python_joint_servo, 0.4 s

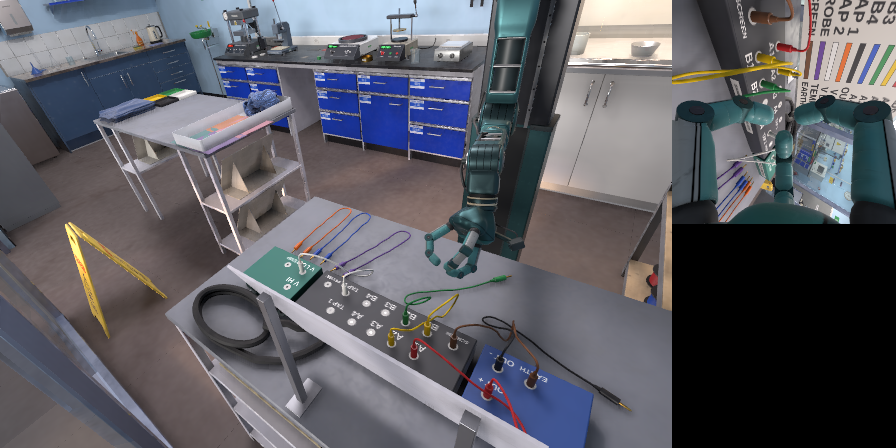R joints -11 1 100 6 -74 39, 547 50 976, 85 -18 -50, 36 -50 79, 24, tips 0 -20 136, 17 10 136, -18 10 136. Torso joints 840. Base. Camera 1043 224 1503, -59 -54 -60, -59 79 -12
arm.servo_j([-0.189, 0.012, 1.746, 0.103, -1.299, 0.676])
arm.gripper.move(0.024)
arm.move_thumb(0.000, -0.020, 0.136)
arm.move_index(0.017, 0.010, 0.136)
arm.move_middle(-0.018, 0.010, 0.136)
torso.move(0.840)
base.move(0.000, 0.000, 0.000)

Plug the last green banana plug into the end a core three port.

arm.servo_j([-0.189, -0.044, 1.793, 0.078, -1.376, 0.399])
arm.move_index(0.018, 0.011, 0.136)
